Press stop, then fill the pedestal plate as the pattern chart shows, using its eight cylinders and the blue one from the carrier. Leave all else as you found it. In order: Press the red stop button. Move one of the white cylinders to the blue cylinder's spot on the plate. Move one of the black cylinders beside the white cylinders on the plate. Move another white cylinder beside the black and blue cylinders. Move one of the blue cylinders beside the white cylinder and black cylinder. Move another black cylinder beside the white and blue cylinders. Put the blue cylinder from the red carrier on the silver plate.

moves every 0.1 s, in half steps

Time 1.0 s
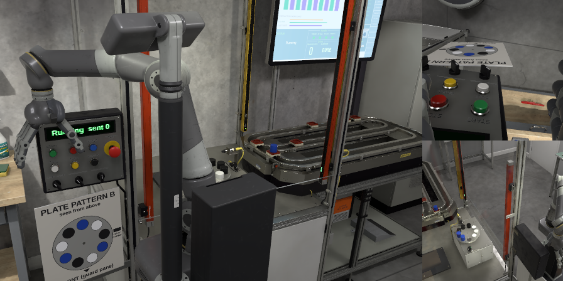C522 R377631535500600500416500446152t500408676i530590678m500590678r470590678e473563508

hold
hold
Re503500509
hold
Re504502513
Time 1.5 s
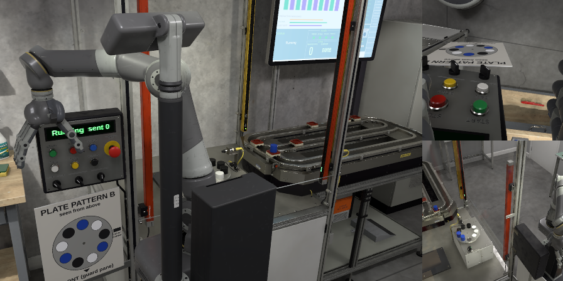C522 R377631535500600500416500446152t500408676i530590678m500590678r470590678e473563509

hold
Re504500516
hold
Re504502516
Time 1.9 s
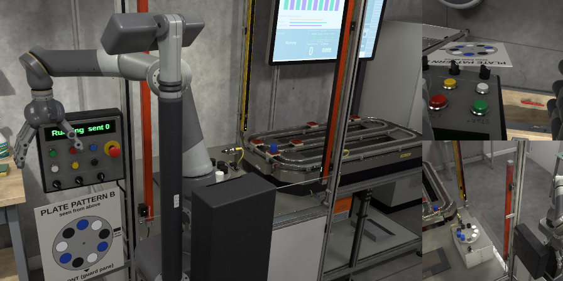C522 R377631535500600500416500446152t500408676i530590678m500590678r470590678e474564512

hold
Re504502518
hold
Re504504521
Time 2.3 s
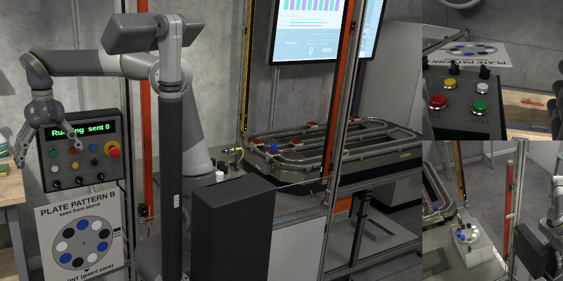C522 R377631535500600500416500446152t500408676i530590678m500590678r470590678e474564515

Re504504524
Re504504524
Re502504523
Re504506524
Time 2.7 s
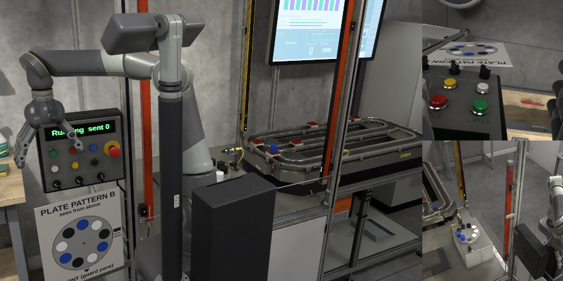C522 R377631535500600500416500446152t500408676i530590678m500590678r470590678e475565521

Re502506525
Re502508528
Re502510531
Re502510534
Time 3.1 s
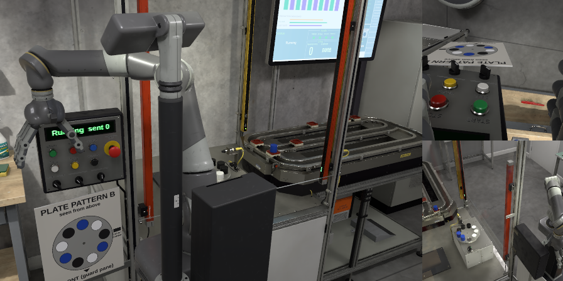C522 R377631535500600500416500446152t500408676i530590678m500590678r470590678e476567527

Re501512535
Re501514538
Re499516540
Re498518541
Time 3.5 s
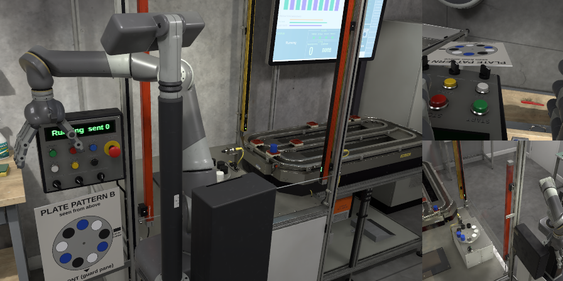C522 R377631535500600500416500446152t500408676i530590678m500590678r470590678e476570535

Re495520541
Re495522541
Re492522541
Re492524541
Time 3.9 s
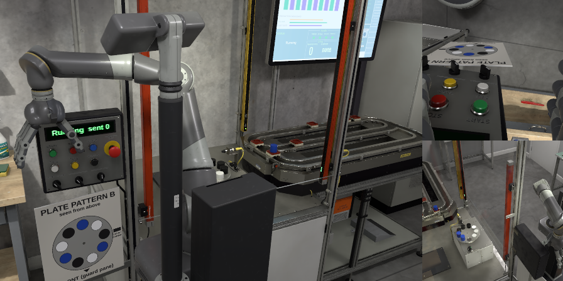C522 R377631535500600500416500446152t500408676i530590678m500590678r470590678e475574544

Re491526539
Re490528538
Re488528537
Re487530535
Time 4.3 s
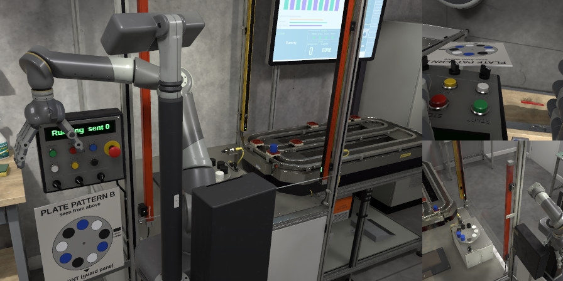C522 R377631535500600500416500446152t500408676i530590678m500590678r470590678e473580553

Re485530534
Re484530532
Re484530529
Re483532525
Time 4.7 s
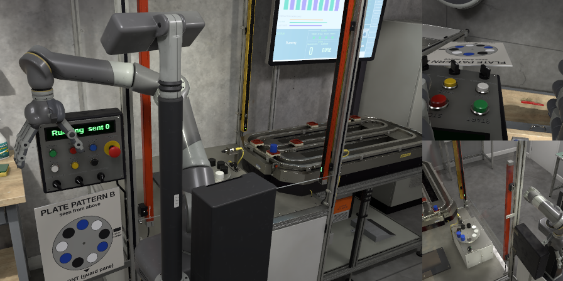C522 R377631535500600500416500446152t500408676i530590678m500590678r470590678e470587560

R504500499504500501500e493524521
R516502499515500510500e520506514
R525502498525500517500e542492509
R531500495529500519500e548486504
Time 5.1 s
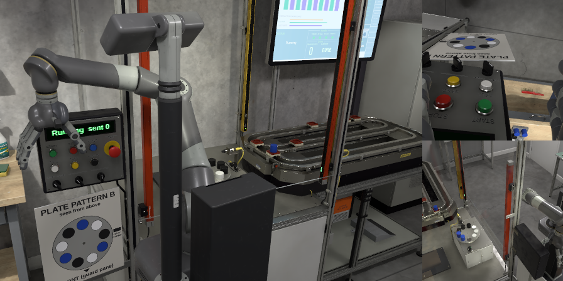C522 R379631535495600508416500446152t500408676i530590678m500590678r470590678e473589563

R530502496529500519500e545486501
R527504496528500517500e544488499
R528504498528500517500e541488496
R528504498528500517500e540490495
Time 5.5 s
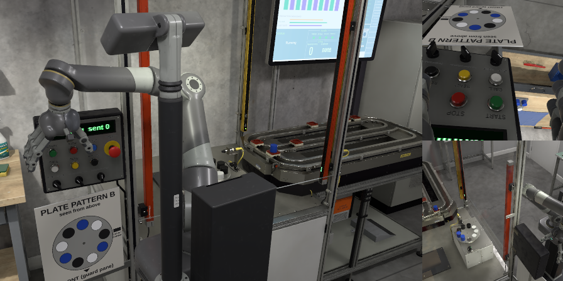C522 R386632535479592532416499446152t500408676i530590678m500590678r470590678e483587563

R528504498528500517500e537490495
R528506498528500517500e534488492
R528506498528500517500e533488491
R528506498528500517500e530488488
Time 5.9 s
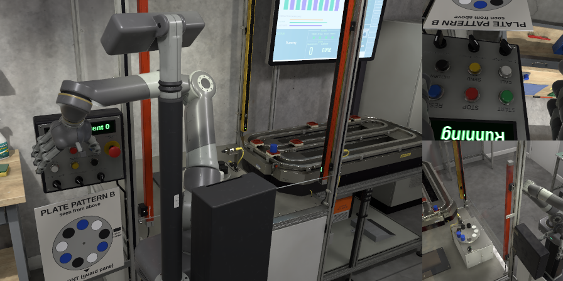C522 R392633535467579551416499446152t500408676i530590678m500590678r470590678e491584562

R527506499528500517500e527486485
R527506499528500517500e523484483
R528506498528500517500e520484481
R528506498529500516500
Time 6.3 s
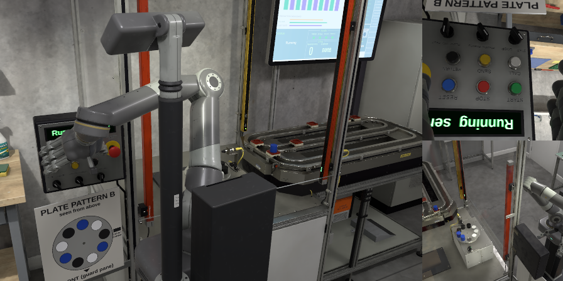C522 R398633535457561566416499446152t500408676i530590678m500590678r470590678e497581559

R523506498525500515500
hold
hold
R500500503500500500500
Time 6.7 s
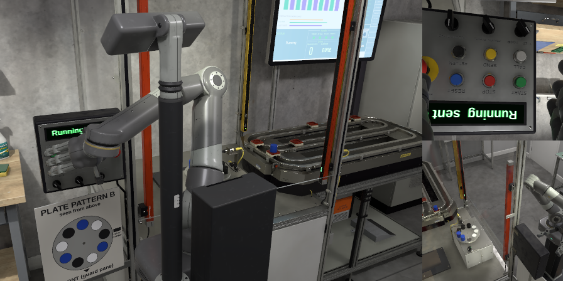C522 R401634535453550572416500446152t500408676i530590678m500590678r470590678e499579555

hold
hold
Rt500504502i500498501m500498501r500498501
Rt500527510i500491504m500491504r500491504
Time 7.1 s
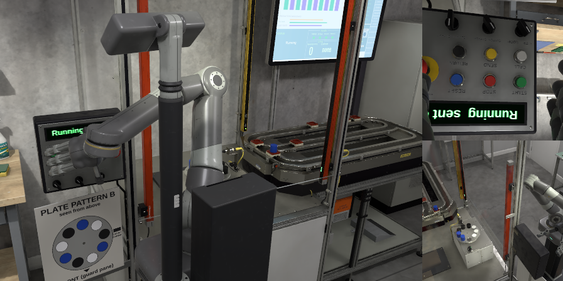C522 R401634535453550573416500445152t500408676i530590678m500590678r470590678e499579556

Rt500569512i500464511m500464511r500464511
Rt500605498i500436511m500436511r500436511
Rt500616473i500434506m500434506r500434506
Ri500457501m500457501r500457501
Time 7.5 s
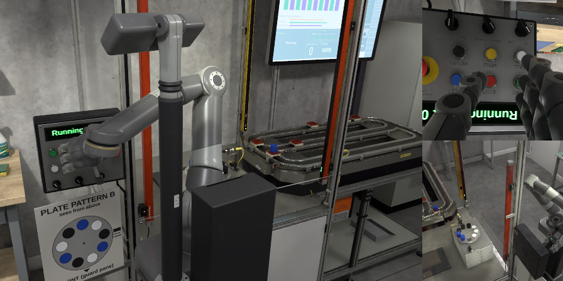C522 R401634535453550573416500445013t500499684i530535691m500535691r470535691e499579556

Rt500547474i500481499m500481499r500481499
Rt500521487m500484498
Rt500511491i500493493m500475492r500493493
Rt500497498i500486475m500472475r500486475
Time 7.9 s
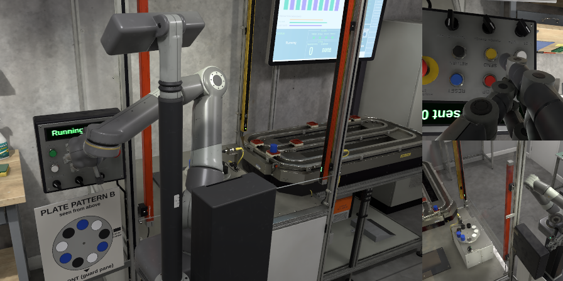C522 R401634535453550573416500445000t500521676i530514689m500536691r470514689e499579556

Rt500484499i500496454m500473453r500496454
Rt500478501i500507453m500483450r500507453
Rt500479504i500511472m500480455r500511472
Rt500487502i500508490m500486470r500508490
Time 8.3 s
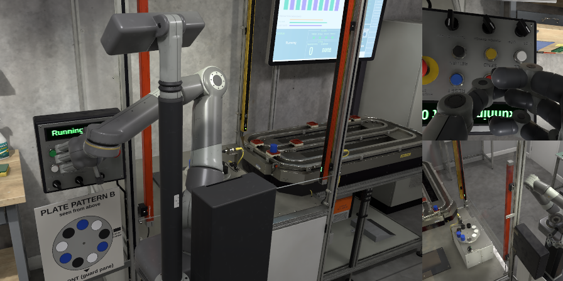C522 R401634535453550573416500445000t500505674i530510638m500518644r470510638e499579556

Rt500492501i500505496m500499491r500505496
Ri500503496m500500497r500503496
R494502508t500496502m500499498
R484504529t500499501m500498498
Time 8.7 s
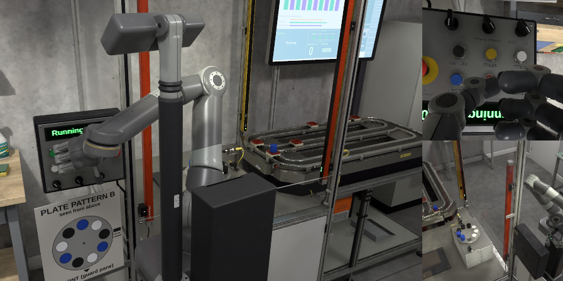C522 R400634535453550573416500445000t500499675i530514633m500517634r470514633e499579556

R474508548
R469508555
R471504548
R483500531t500501501
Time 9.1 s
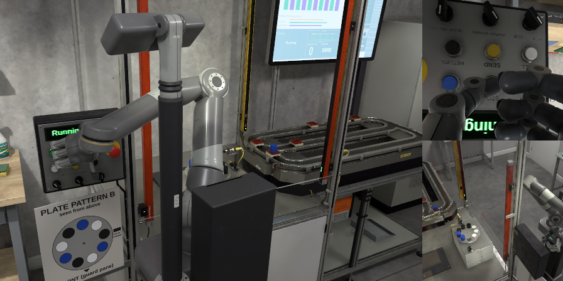C522 R394635546453550573416500446000t500499675i530514633m500516633r470514633e500582559

R491500517m500499499
R496500513e500506508
R494500514t500501500e498506507
R493500515e500506506
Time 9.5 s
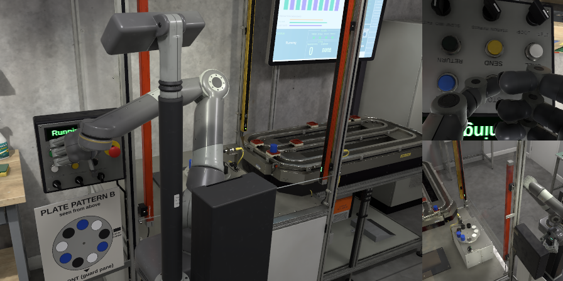C522 R393635549453550573416500446000t500500676i530514633m500515632r470514633e500583561

R493500513e500504503
R493498510e499502501
Re499502501
R494500508
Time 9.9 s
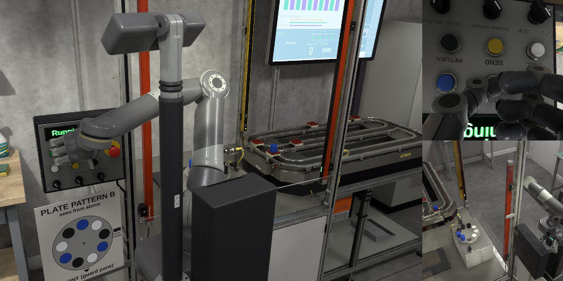C522 R392635550453550572416500445000t500502675i530514633m500515632r470514633e501583561

Rt500498502
R500498500
R514496480t500497503
R527494462
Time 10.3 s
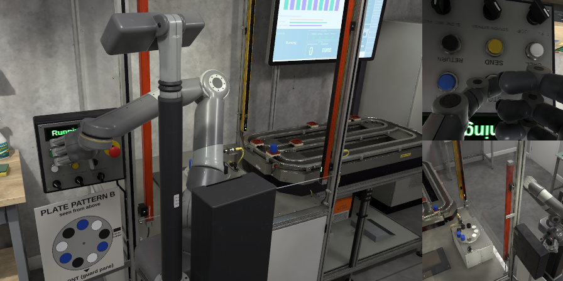C522 R394635549452550572416500445000t500501676i530514633m500515632r470514633e501583561

R535494452
R533496448t500500499
R532498447e490486481
R528498457e490490484
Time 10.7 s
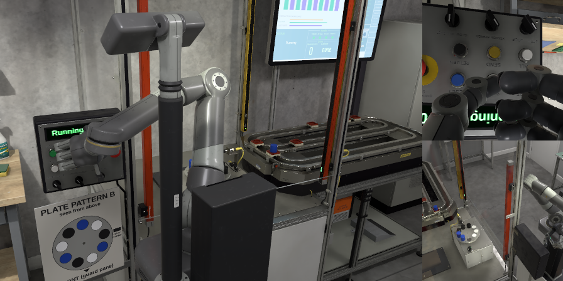C522 R401634538452550572416500445000t500500676i530514633m500515632r470514633e501580557

R514498478e493494490
hold
R500500500
hold
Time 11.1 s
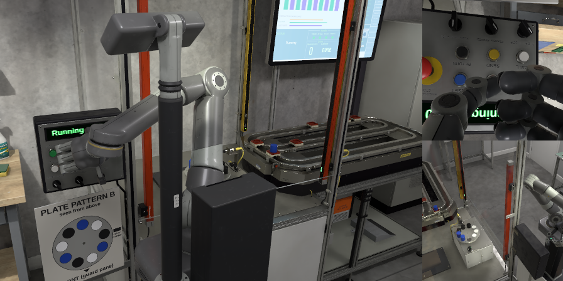C522 R403634535453550573416500445000t500500676i530514633m500515632r470514633e500579556

hold
hold
hold
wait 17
E495496
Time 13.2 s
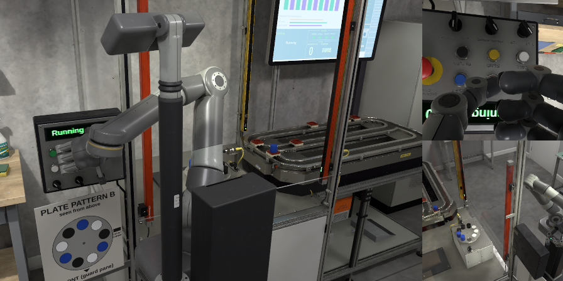C522 R403634535453550573416500445000t500500676i530514633m500515632r470514633e500579556

E474480
E443455
E411430
E388412
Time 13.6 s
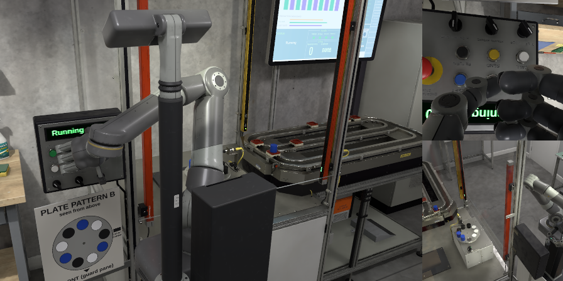C522 R403634535453550573416500445000t500500676i530514633m500515632r470514633e500579556

E381407
E392416
E420437
hold
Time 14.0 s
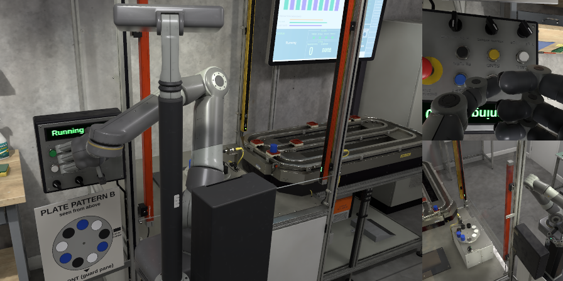C522 R403634535453550573416500445000t500500676i530514633m500515632r470514633e500579556

hold
hold
hold
hold
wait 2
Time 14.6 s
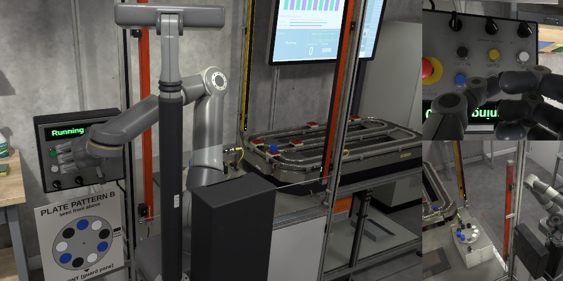C522 R403634535453550573416500445000t500500676i530514633m500515632r470514633e500579556

R498502504493508512500
R494502508485516523500
R491502510483518525500
R491500510482518527500
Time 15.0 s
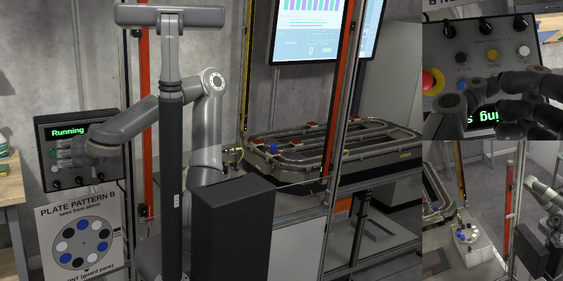C522 R401634536453550573412481456000t500500676i530514633m500515632r470514633e499581558

R494500508482520527500
R494500508482520527500
R494500508482518527500
R493502510482518527500e489516519
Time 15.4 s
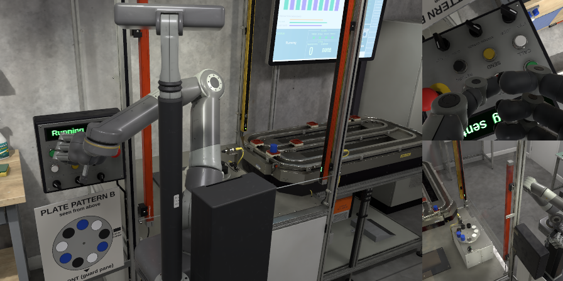C522 R400634538453550573413460472000t500500676i530514633m500515632r470514633e497582560

R495502510485518525500e487516517
R494504508485518525500e489512515
R494502508482518527500
R495502510482518527500
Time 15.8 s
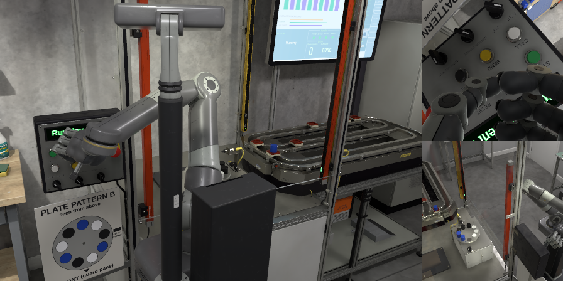C522 R399635540453550573422438493000t500500676i530514633m500515632r470514633e494586564

R493502510482518527500
R494502508482518527500
R494502508485518525500
R493502510485518525500
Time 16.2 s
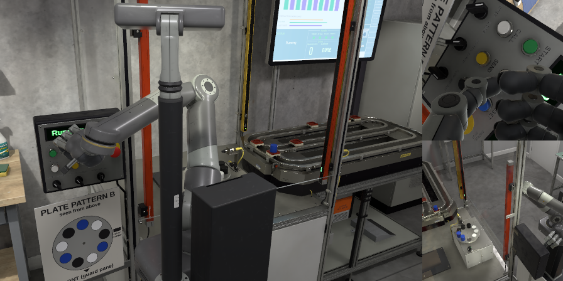C522 R397636542453550573437424512000t500500676i530514633m500515632r470514633e493588566

R493502510482518527500
R493502510482518527500
R495502510482518527500e498506506
R496502508482518527500e500502502
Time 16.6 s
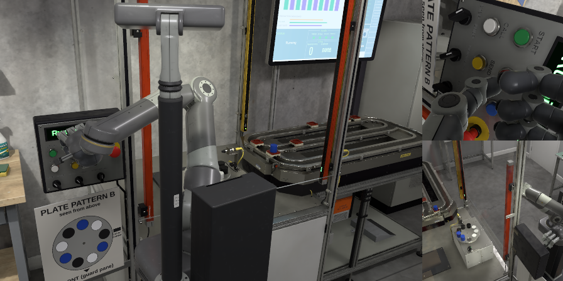C522 R396636544453550573457415531000t500500676i530514633m500515632r470514633e491591569

R496502508484518527500e496506506
R493502510485518525500e498506504
R491500512489510513500e506498498
R491498514e510496497
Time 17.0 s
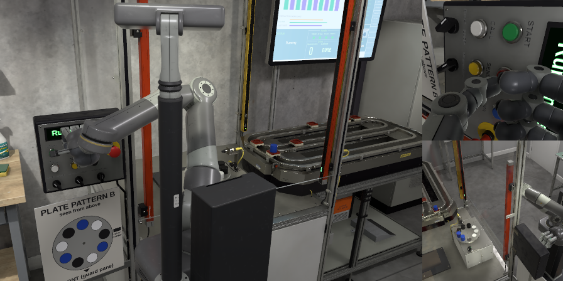C522 R394636546453550573473414542000t500500676i530514633m500515632r470514633e492591569

R491500514500500500500
R491500516
R491498516
R491498514
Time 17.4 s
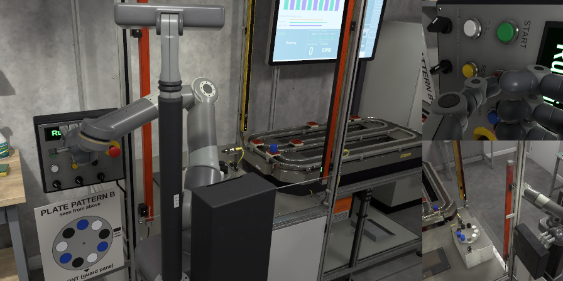C522 R393636549453550573472414542000t500499676i530514633m500515632r470514633e493592570

R491500516
R489500517
R489500517
Rt500502500
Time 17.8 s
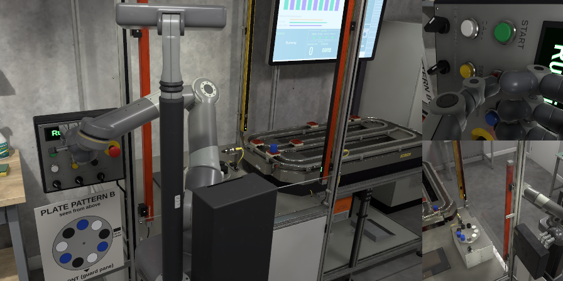C522 R392636550453550573472414542000t500498676i530514633m500515632r470514633e493592570

Rt500503500
Rt500504500
hold
Rt500505499
hold
Rt500505498
R491504518t500506498
R493504514
R495502510
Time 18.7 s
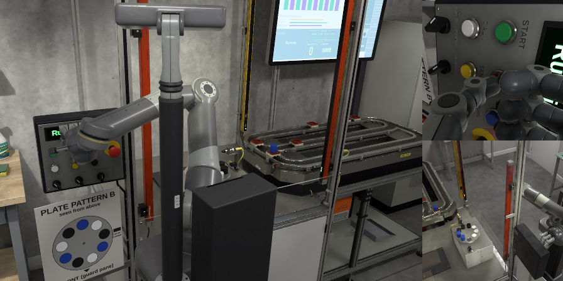C522 R392636550454551573472414542000t500499676i530514633m500515632r470514633e493592570

R496502508
Rt500505498
Rt500505498
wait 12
Rt500505497
hold
hold
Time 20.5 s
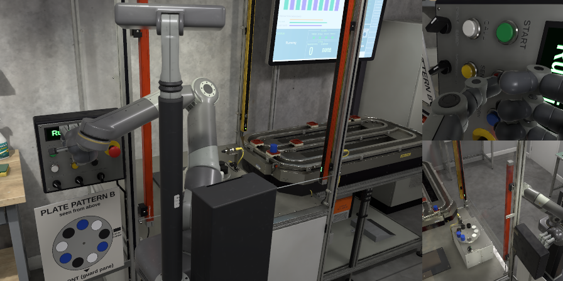C522 R392636550453551573472414542000t500500676i530514633m500515632r470514633e493592570

hold
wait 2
R522494471498488492500
R546490439497476482500
R551498449497472478500t500501500e527526522
